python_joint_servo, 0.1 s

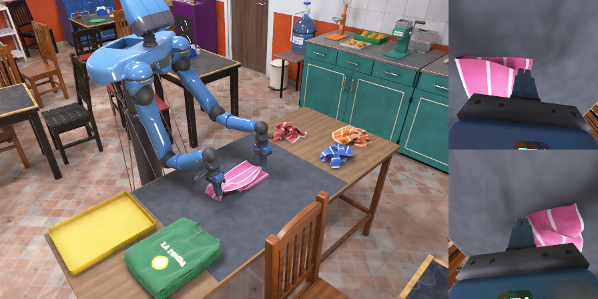R joints 16 12 110 1 -112 -76, 501 -332 864, 17 -4 -99, -85 50 -16, 2. L joints -23 45 56 1 -94 -97, 654 -33 865, 10 -5 -99, 86 -50 12, 2. Torso joints 630. Base. Camera 989 -1508 1981, -30 78 -56, 94 34 -3
right.servo_j([0.274, 0.205, 1.924, 0.009, -1.958, -1.318])
right.gripper.move(0.002)
left.servo_j([-0.406, 0.780, 0.982, 0.010, -1.646, -1.691])
left.gripper.move(0.002)
torso.move(0.630)
base.move(0.000, 0.000, 0.000)

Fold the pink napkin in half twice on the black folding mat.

right.servo_j([0.258, 0.202, 2.001, 0.007, -1.955, -1.307])
right.gripper.move(0.001)
left.servo_j([-0.387, 0.756, 1.095, 0.028, -1.685, -1.707])
left.gripper.move(0.001)
